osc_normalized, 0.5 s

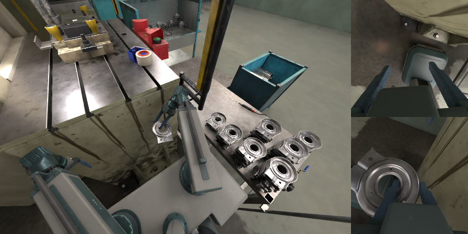R 404 -170 979, -6 75 -66, 97 19 13, 40. L 411 307 900, -9 -4 -100, 35 -94 0, 80. Camera 22 -41 1590, 49 -33 -81, -56 -83 0

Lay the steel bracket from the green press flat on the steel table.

[-0.003, -0.005, -0.313, 0.000, 0.000, 0.000, 0.23, 0.000, -0.001, -0.311, 0.000, 0.000, 0.000, -1.00]
